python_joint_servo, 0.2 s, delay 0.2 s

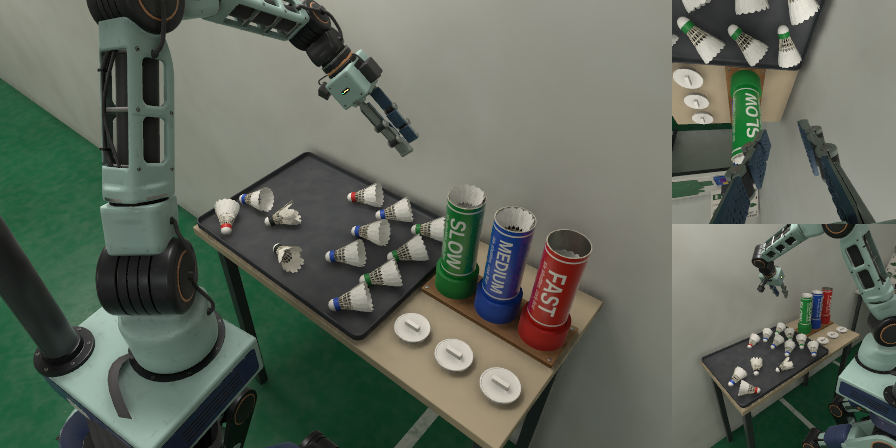R joints -32 27 -31 96 -33 57 98, 570 -104 290, 17 -64 -75, 97 26 0, 39. Torso joints 280. Camera -214 -517 845, 60 46 -66, 56 -82 -6
arm.servo_j([-0.564, 0.471, -0.543, 1.684, -0.575, 0.986, 1.702])
arm.gripper.move(0.039)
torso.move(0.280)

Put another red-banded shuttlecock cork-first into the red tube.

arm.servo_j([-0.400, 0.516, -0.384, 1.516, -0.263, 1.045, 1.466])
